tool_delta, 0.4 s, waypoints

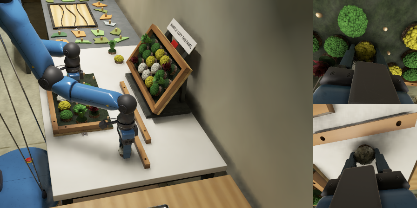R -48 1007 1167, 0 100 0, 31 0 -95, 51. L -317 995 1549, 1 100 0, 31 0 -95, 53. Base. Camera 1027, 4 55 83, 100 -8 0

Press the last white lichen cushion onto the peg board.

R495488451500500500488 L499500502500499500515 B500500500
